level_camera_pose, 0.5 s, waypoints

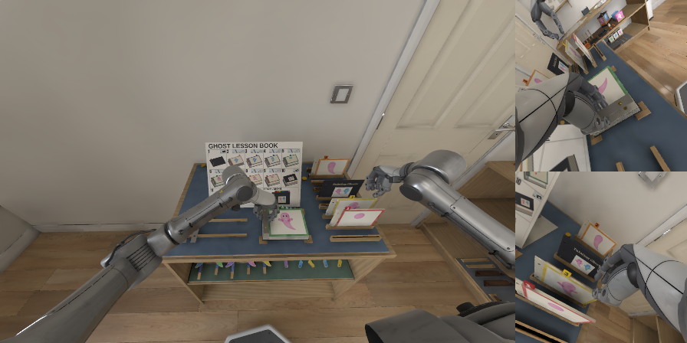R 438 488 437, 0 100 0, -2 0 100, 18, tips 16 34 134, 25 67 135, 6 68 135, -11 68 132. L 32 602 397, 0 100 0, -100 0 -3, 17, tips 16 -34 134, 26 -67 135, 7 -67 135, -11 -46 60. Base. Head -12 41. Camera 1464, 0 66 75, 100 0 0
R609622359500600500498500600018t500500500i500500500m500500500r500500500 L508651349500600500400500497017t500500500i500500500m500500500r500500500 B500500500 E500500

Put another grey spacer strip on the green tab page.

Rt499500500 L508653349500600500400500498003t498492498i499504499m500503499
